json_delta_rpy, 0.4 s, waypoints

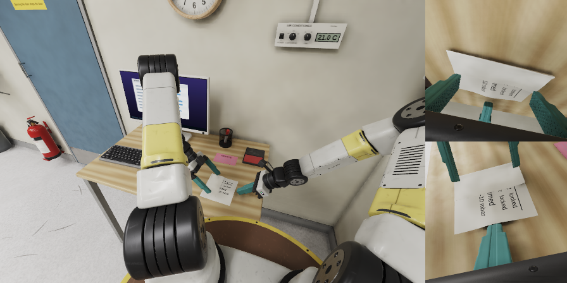R 493 82 24, 3 71 -71, 100 -5 0, 0. L 501 216 35, -4 -70 -71, 100 -5 0, 110. Camera -52 29 674, 77 26 -58, 32 -95 0

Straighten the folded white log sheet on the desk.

{"right": {"position": {"x": -0.7, "y": 2.0, "z": -4.0}, "rotation": {"roll": -0.2, "pitch": -0.4, "yaw": -0.1}}, "left": {"position": {"x": -3.0, "y": -41.0, "z": -16.0}, "rotation": {"roll": 0.3, "pitch": -0.3, "yaw": 0.0}}}
